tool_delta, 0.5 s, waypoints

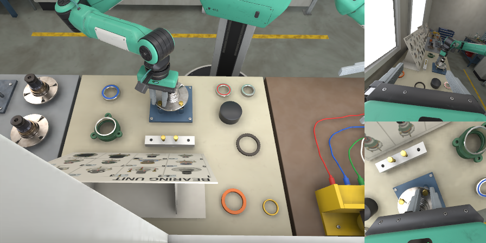R -72 640 405, -4 99 -17, -98 0 22, 24. L 373 411 280, -97 24 -7, -8 -3 100, 110. Camera 717, 0 89 46, 100 0 0

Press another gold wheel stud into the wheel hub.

R519486482501511500501 L500500500500500500500
